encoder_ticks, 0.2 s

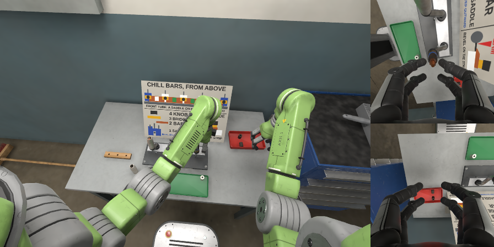R joints 13 -22 80 56 117 151 14, 464 -284 1042, 0 0 -100, -1 100 0, 35, tips 18 -26 146, 18 26 146, -18 26 146, -18 -25 146. L joints -31 1 48 60 125 141 -35, 473 -35 982, 0 0 -100, 98 -18 0, 23, tips 18 20 147, 18 -20 147, -18 -20 146, -18 20 146. Torso joints 831. Base. Head 5 55. Camera 105 5 1667, 57 5 -82, 9 -100 0
2193,1793,2960,2689,3385,3767,2209,35,18,-26,146,18,26,146,-18,26,146,-18,-25,146,1698,2065,2593,2730,3470,3656,1651,23,18,20,147,18,-20,147,-18,-20,146,-18,20,146,831,0,0,2048,2104,2673

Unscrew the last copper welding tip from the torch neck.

2193,1793,2960,2689,3385,3767,2209,36,18,-26,146,18,26,146,-18,26,146,-18,-25,146,1697,2051,2617,2717,3474,3649,1548,23,18,20,147,18,-20,147,-18,-20,146,-18,19,146,831,0,0,2048,2105,2673
